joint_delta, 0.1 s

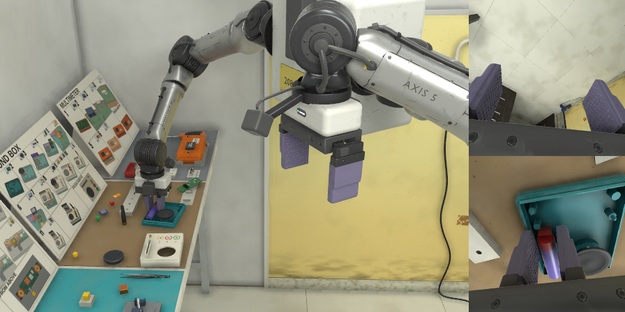R joints 28 69 -77 102 54 -52 173, 319 -423 31, 1 0 -100, -77 64 0, 24. L joints 75 81 -48 119 102 -115 39, 367 441 531, 0 0 -100, 0 -100 0, 94. Torso joints 501. Base. Camera 737 947 847, -40 -81 -42, -89 46 -2

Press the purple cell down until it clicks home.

R502508503513503493502500 B500500500
